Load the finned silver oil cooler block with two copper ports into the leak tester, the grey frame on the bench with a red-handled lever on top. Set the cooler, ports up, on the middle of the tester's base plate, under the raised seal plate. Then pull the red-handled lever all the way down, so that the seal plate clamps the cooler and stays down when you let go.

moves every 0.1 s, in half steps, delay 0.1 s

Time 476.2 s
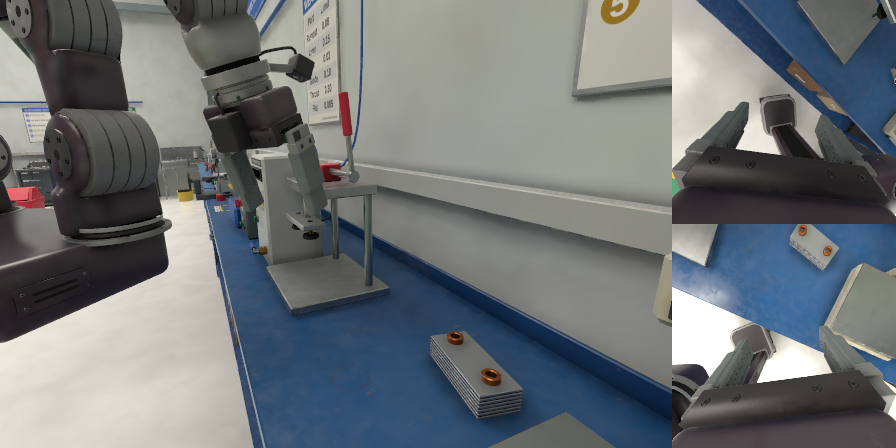C514 R483520355521595523583495444094e425421367 L361520478533594505576476440094e339423421

hold
R508506503498488496500
R518518509495472494500
R534530515491454488500
R546540519489436484500
R552544521487426480500
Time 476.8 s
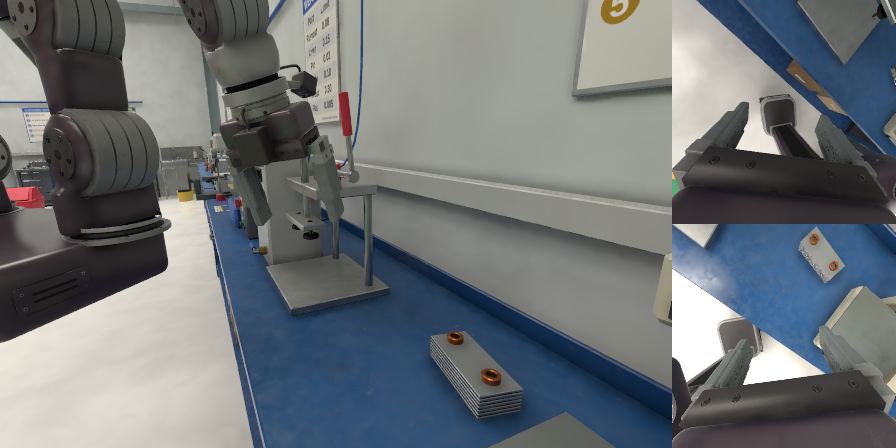C514 R490526358520595525596486476094e434423362 L361520478533594505576476440094e339423421

R553546522488424479500
R551546523488426479500
R551546523487426478500
R551544523488426476500
R551544523488426476500
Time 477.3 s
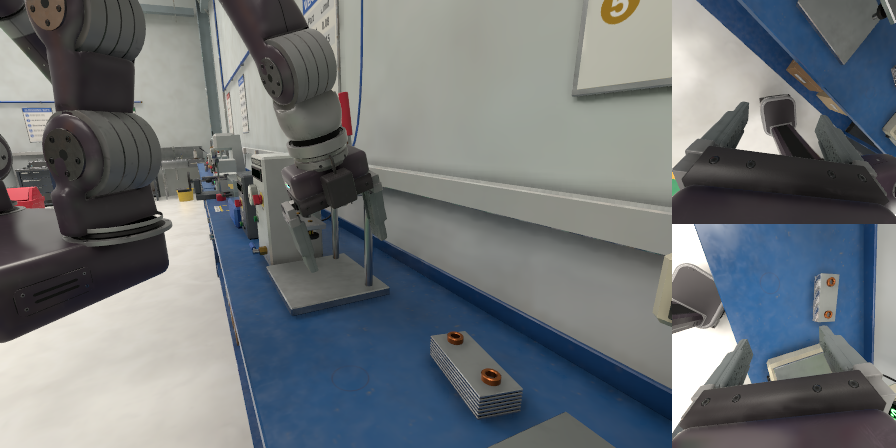C514 R504538363519594527587471540094e451428359 L361520478533594505576476440094e339423421

R551546523488426476500
R551546523488426476500
R551544523488426476500
R551544523489426474500
R551544523489426474500
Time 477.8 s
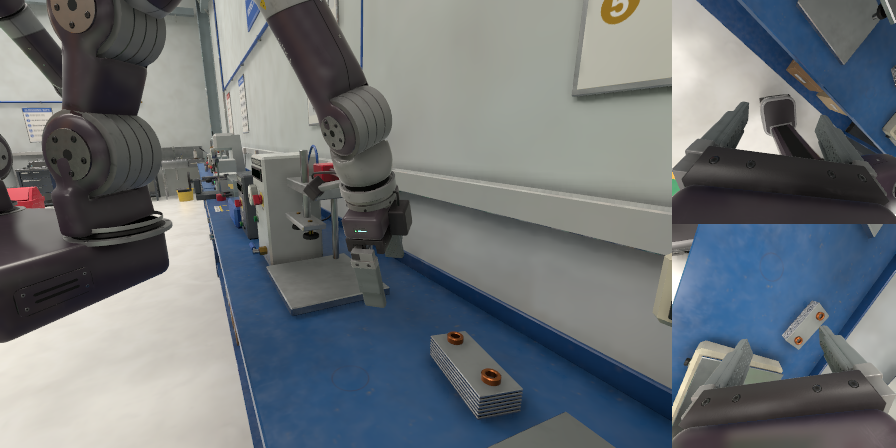C514 R519552370518593531524466591094e470442359 L361520478533594505576476440094e339423421

R551544523487426473500
R551544523489426472500
R551546523490426473500
R551544523490426473500
R551544523489426472500
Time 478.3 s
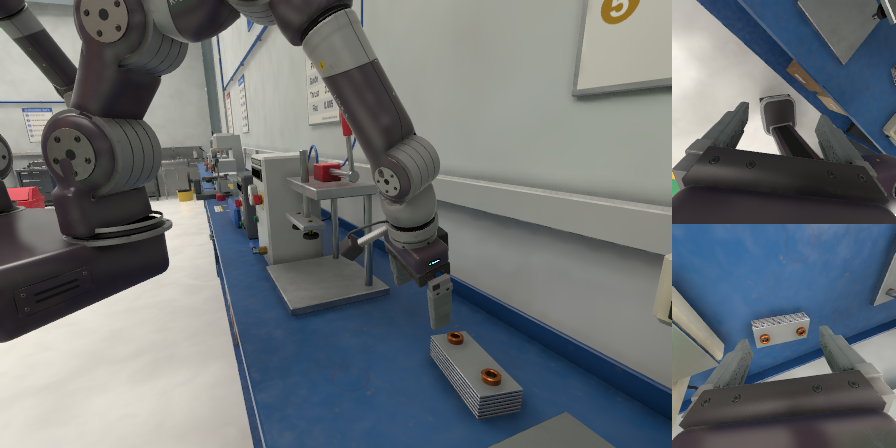C514 R534566376517592534451478584094e483457360 L361520478533594505576476440094e339423421

R552544521489428472500
R551544523490428470500
R551544523490428470500
R549544521488428469500
R549544521489428467500
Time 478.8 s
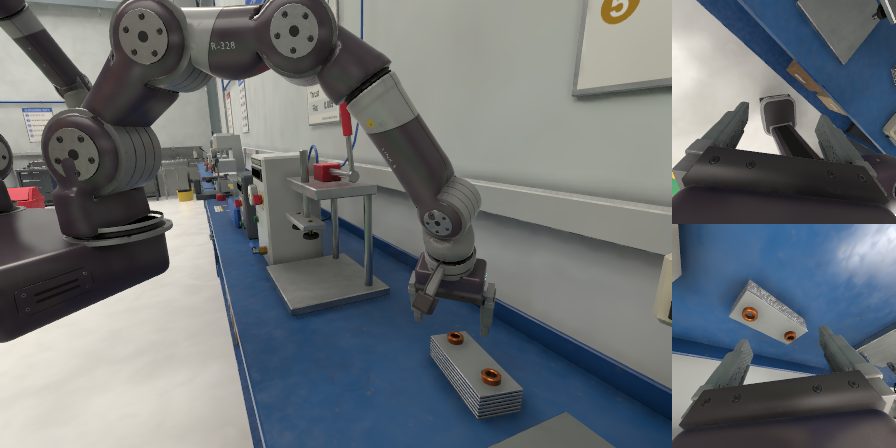C514 R549579382516592536405504532094e493475363 L361520478533594505576476440094e339423421

R551542523491428468500 L496498499
R543536519492438474500
R532528514494452478500
R520514507496472485500
R506504502499490492500
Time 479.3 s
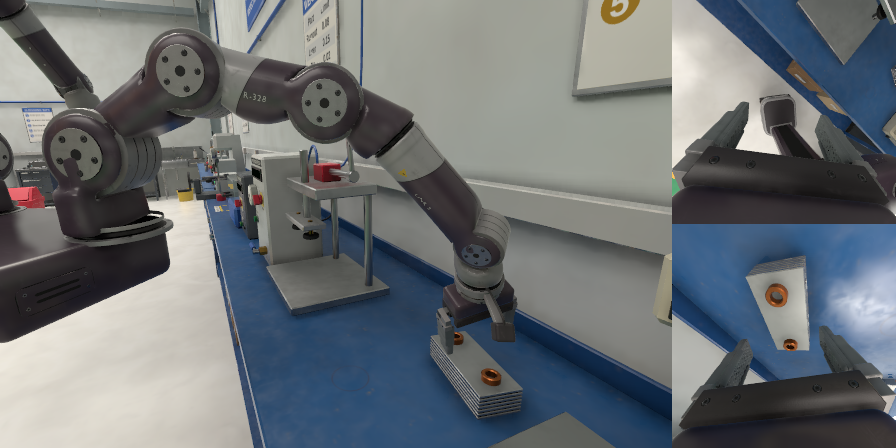C514 R559588386516591538405524481094e498490365 L361520478533594505576476440094e339423421

hold
hold
R498498499500500500500
hold
R500500500
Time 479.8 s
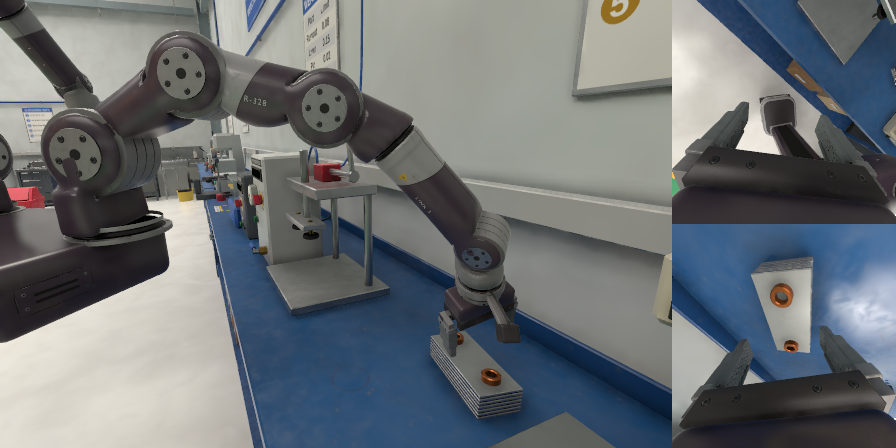C514 R560588386517591538405526480094e498491365 L361520478533594505576476440094e339423421

R500512503498502506500
R501528508497502510500
R503542512496502515500
R504550515497502518500
R499550514496502515500
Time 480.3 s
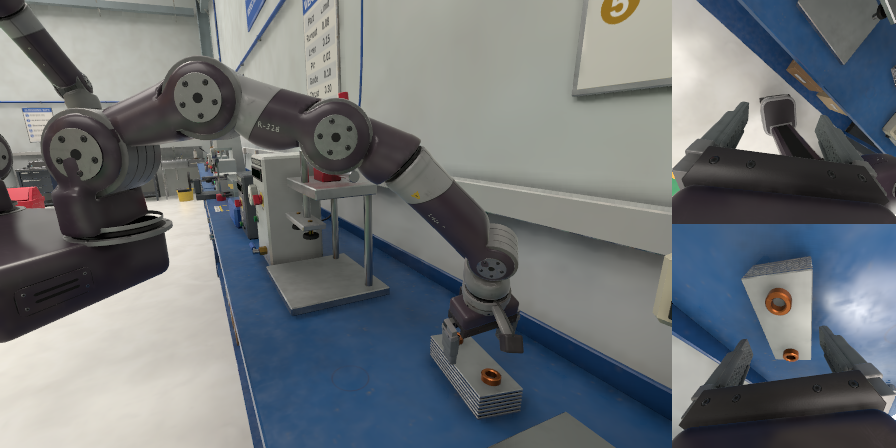C514 R561597389506593536403514481094e501503367 L361520478533594505576476440094e339423421

R496544515498502509500
R494540515500500507500
R495536514500500507500e501556508 Le500500500
R494530511499500504500e500542507
R495520506e498530506 Le501504496
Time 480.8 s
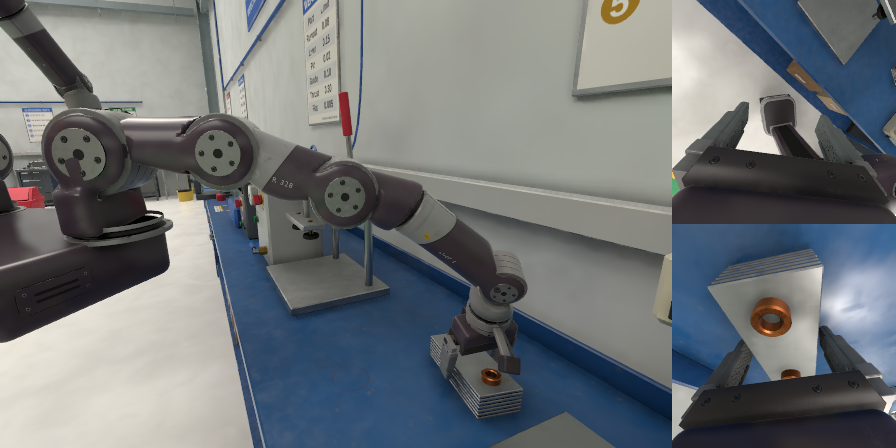C514 R561608392499594535402506482094e502517370 L361520478533594505576476440094e339423421

R498508503500500500500e499514502 Le501500498
hold
hold
R498496499501500498460
R498496499500500500460
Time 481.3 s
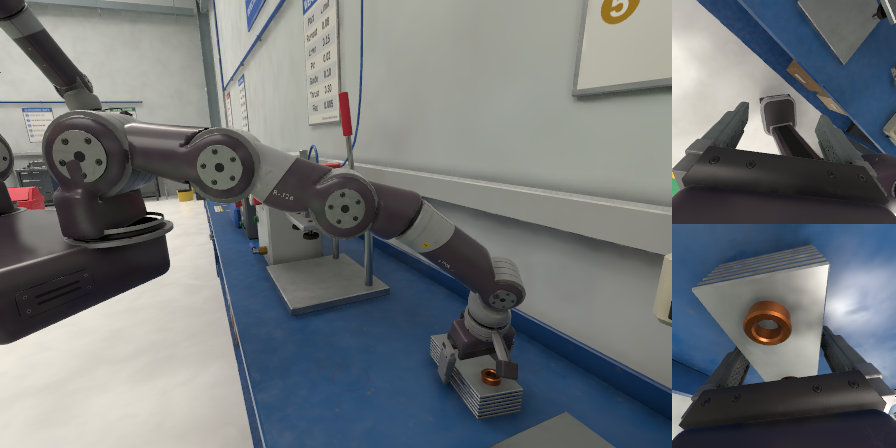C514 R560610393498594535402505481085e502521370 L361520478533594505576476440094e339423421

R498498499500500500460
R498498499500500500490
R498494499500500500490
R494478498501500496490
R487458500
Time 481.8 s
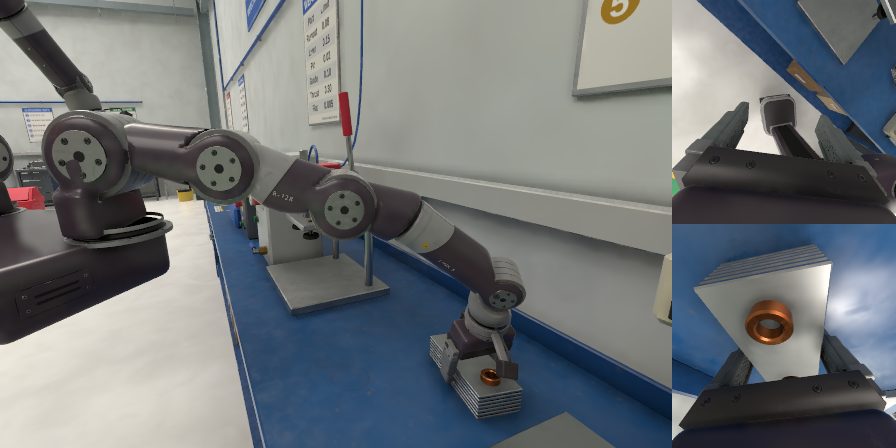C514 R560610393499594535402506481085e502518370 L362520478533594505576476440094e339423421

R469432502
R450420503
R452424501500500500500
R464442501e498438503 Le500498500
R484468501e503472502
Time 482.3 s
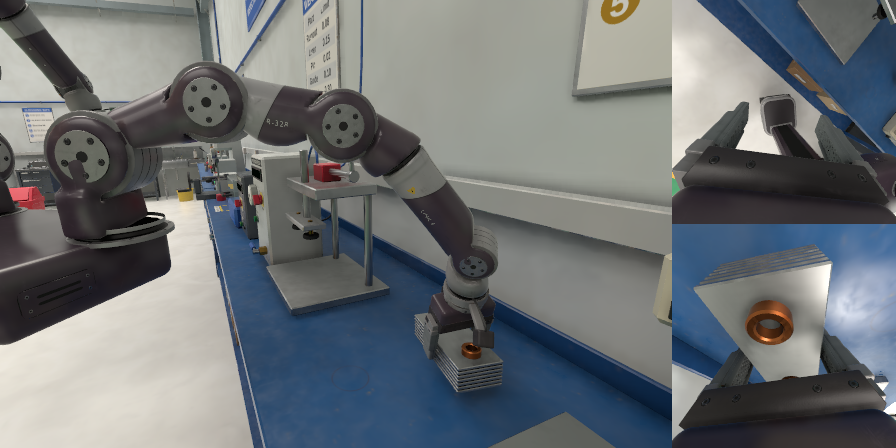C514 R550595394501594534402507482085e501492371 L361520478533594505576476440094e339423421

R497486500e504494501
Re503500500
hold
hold
hold
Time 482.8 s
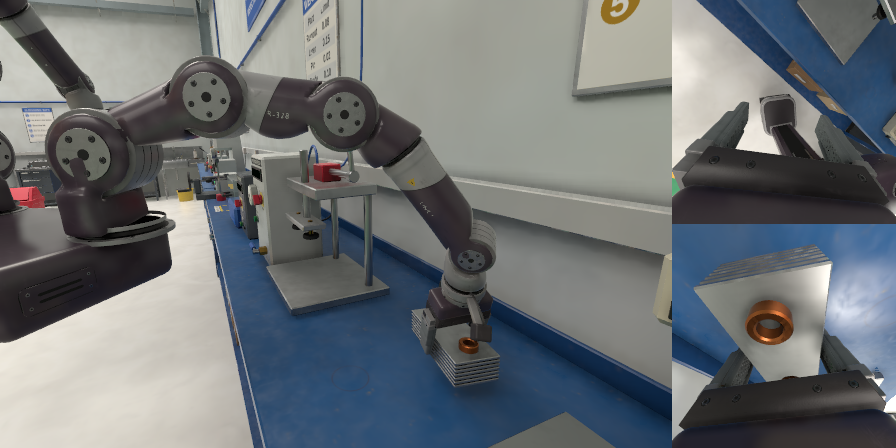C514 R550595395500594534402507482085e502491371 L362520478533594505576476440094e339423421

R494486498
R492484497
R494484495
R497486498
hold
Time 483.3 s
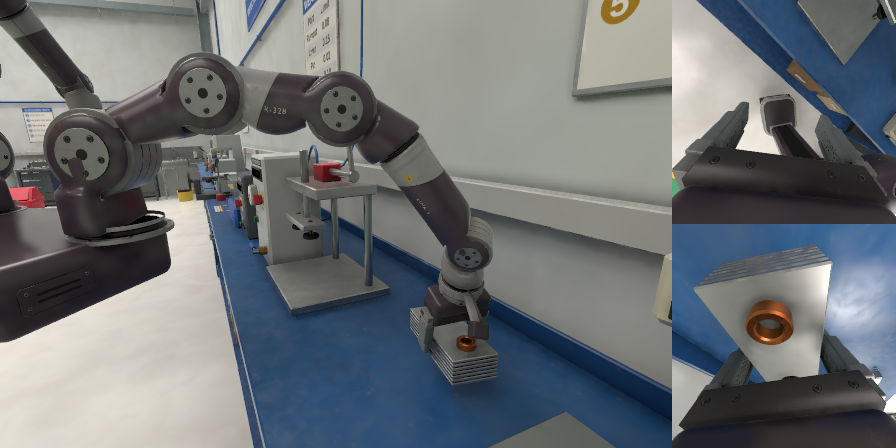C514 R550594395500594534402507482085e501490371 L362520478533594505576476440094e339423421

hold
hold
R473488513
R450488530500502500500
R424488548502502501500
R409488562502502501500
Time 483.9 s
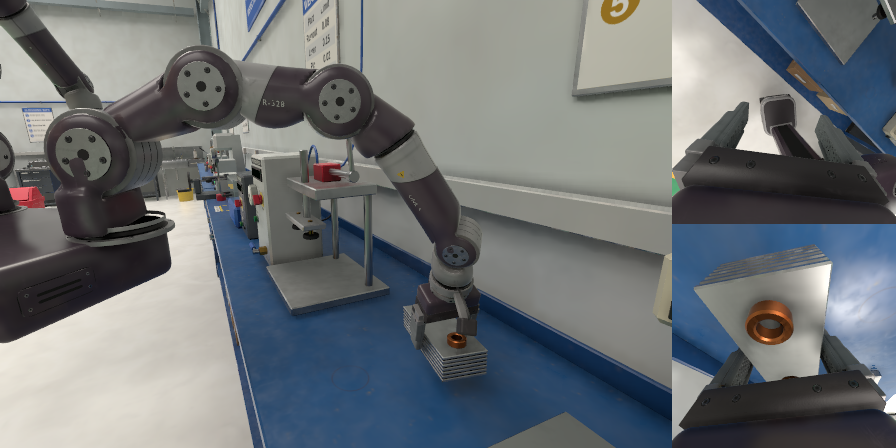C514 R545594398501594534402507483085e500487374 L362520478533594505576476440094e339423421

R402490564500502503500
R402488564500502503500
R402490564
R401490563502502501500
R401490563
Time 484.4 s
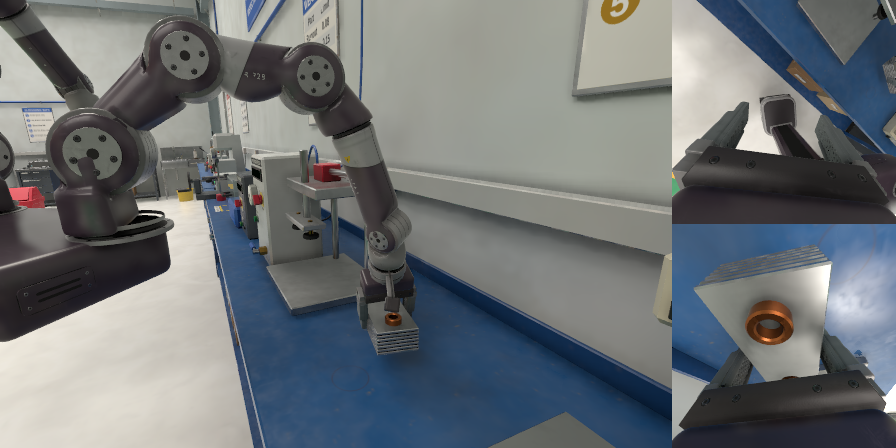C514 R518594419502594534401507486085e486477390 L361520478533594505576476440094e339423421

R402490564500502503500e446490552
R401490566e447490555
R401490566502500501500
R404490568502502501500
R411490573
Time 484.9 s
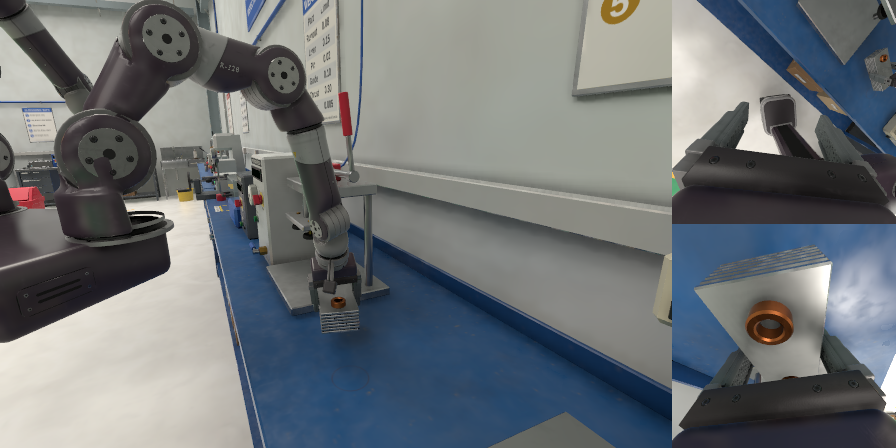C514 R492594438503594534401507490085e469475404 L361520479533594505576476440094e339423421

R415490581503502502500
R421490586
R430492590502500501500
R440494595502502501500
R446494599
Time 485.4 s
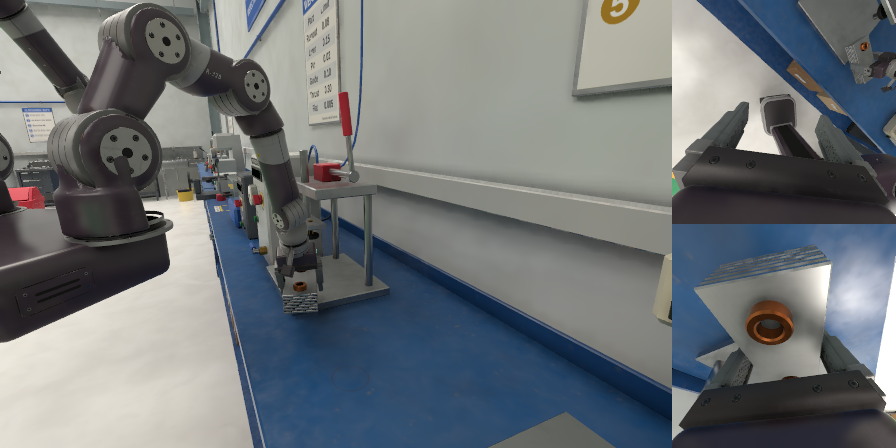C514 R474595459503594533400506492085e457477416 L361520479533594505576476440094e339423421

R454494598504502501500
R465492584
R473492570
R478490563503500500500
R481492556503502500500
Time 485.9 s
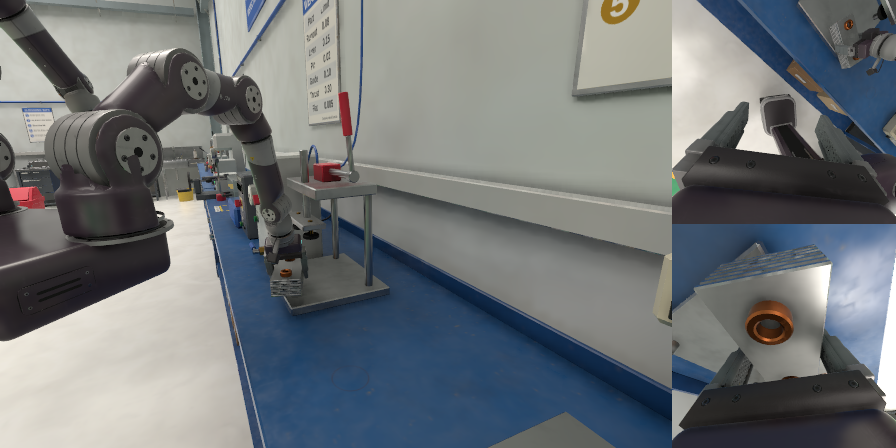C514 R463596485504594534400506495085e449480437 L361520479533594505576476440094e339423420

R484492545
R485494536502500501500
R487492535 Le501500506
R488492536
R488496533500502500500
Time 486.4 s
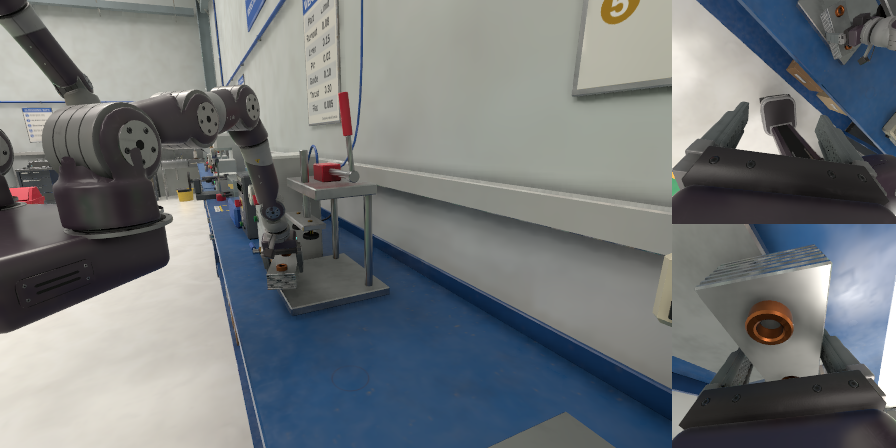C514 R459598497503594534400505496085e446485442 L361520479533594504576476440094e339423421

R492504531
R489524514
R493518510
R496506505
R498496499
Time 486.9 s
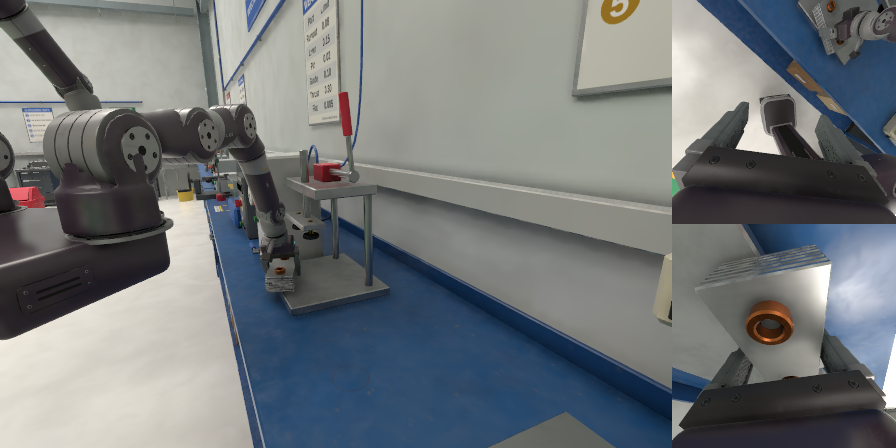C514 R456604503504594534400505497085e444493444 L361520479533594505576476440094e339423421

R500490497 L499498494
hold
hold
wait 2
R501492496
R504494495
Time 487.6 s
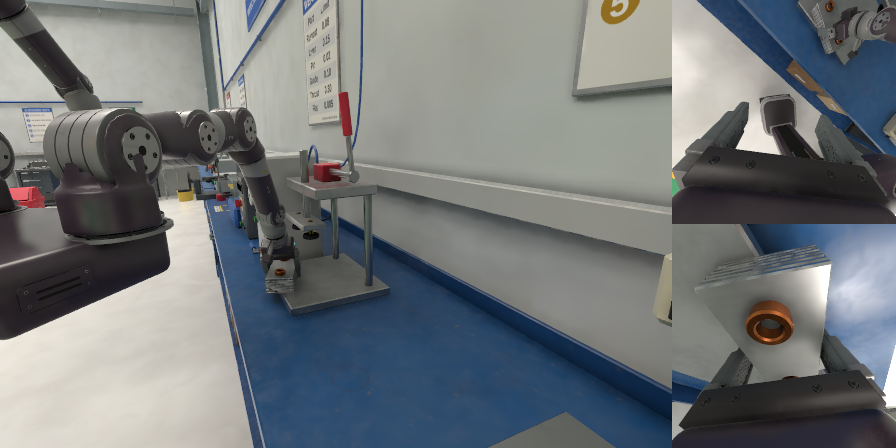C514 R456604503504594534400505496085e444493444 L361520479533594504576476440094e339423421

R504494495
hold
hold
R500500497500502500514
hold
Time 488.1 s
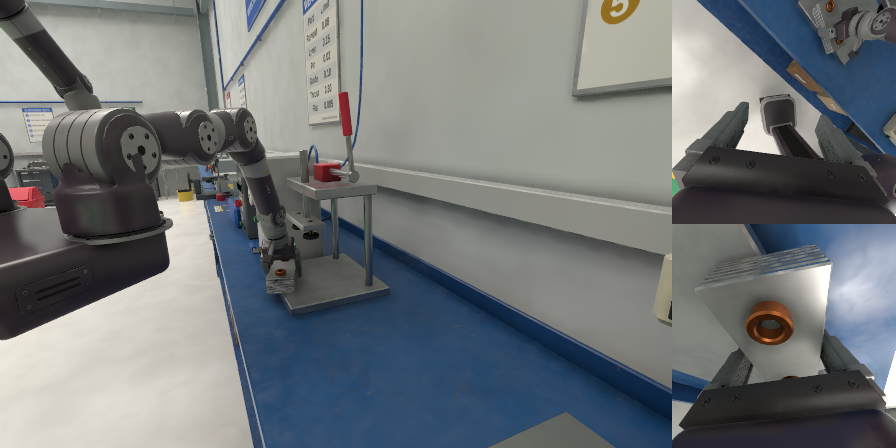C514 R457604503504594535400506497090e444494444 L361520479533594505576476440094e339423421

hold
hold
hold
hold
hold
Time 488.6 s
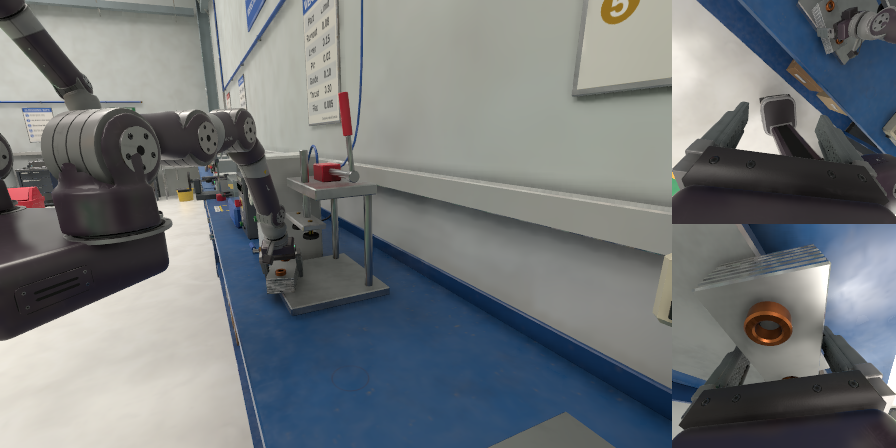C514 R457604503504594534400506497094e444494444 L361520479533594505576476440094e339423421

R500486490
R500468480e501468488 Le502500504
R496448472500504500500e498444483 Le499500504
R492434464500508500500e493428482
R491442471502514501500
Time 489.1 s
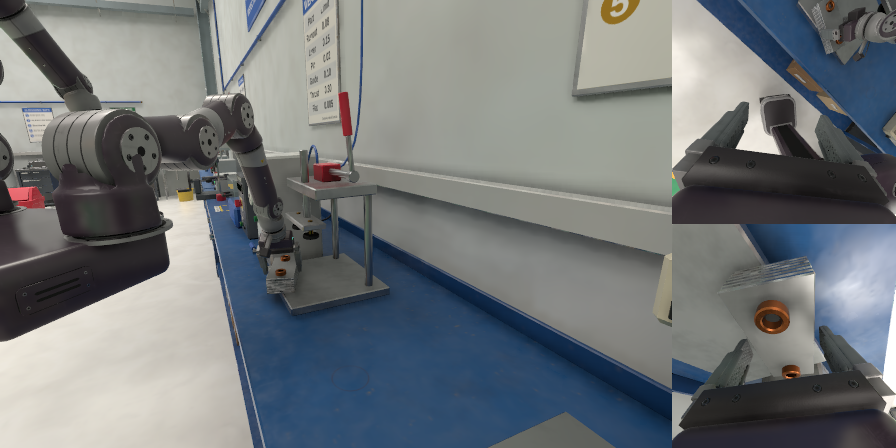C514 R456596499505594535400506499094e444486442 L361520479533594505576476440094e339423421

R490472483502520501500
R489490494502522501500
R488496499502524501500
R489494502500526500500e481498506
R483494500501536498500e468498506
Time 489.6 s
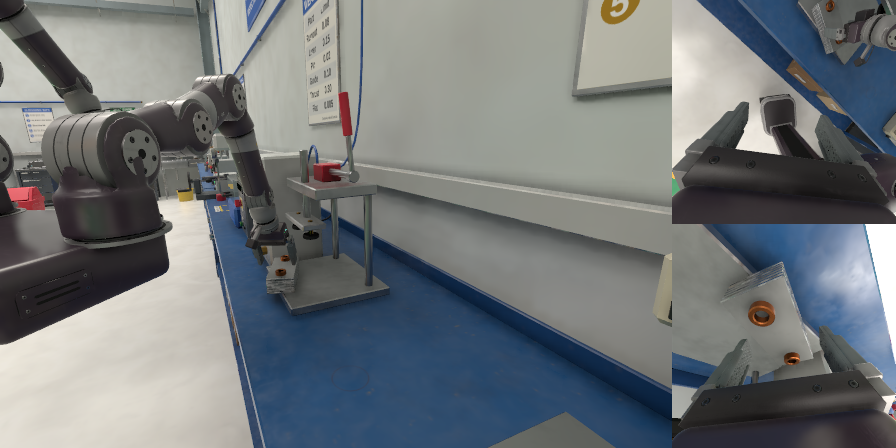C514 R453590497510593535402503519094e440477441 L361520479533594505576476440094e339423421

R474496501506550499500e460502507
R470496503510560500500e455504507
R473494503509558502500e460508507
R478498503506554502500e464512505
R480498503507552500500e465516507
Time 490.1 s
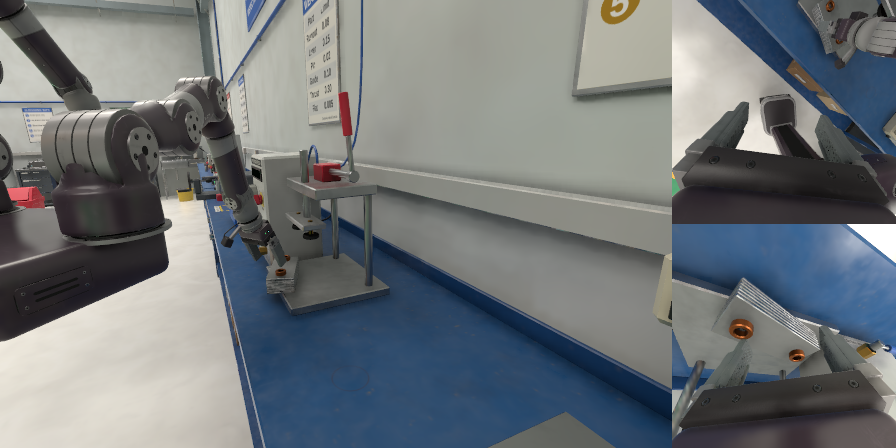C514 R447589498527591531423501564094e429478443 L361520478533594505576476440094e339423421

R482500504507552500500e466518505
R484500505507552500500e469522505
R484500505508552499500e471526506
R485498506510550500500e474528505
R486500505508550499500e476534505
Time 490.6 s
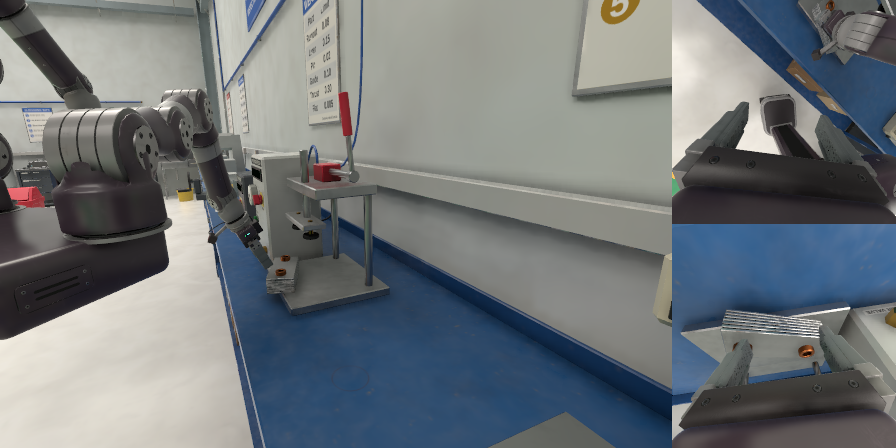C514 R442590500540589521464495593094e421485445 L361520479533594505576476440094e339422421

R486500505508550499500e479538504
R489500504508542499500e485534504
R493500502506530499500e490528503
R496498499503514500500e500566460
Re503556460
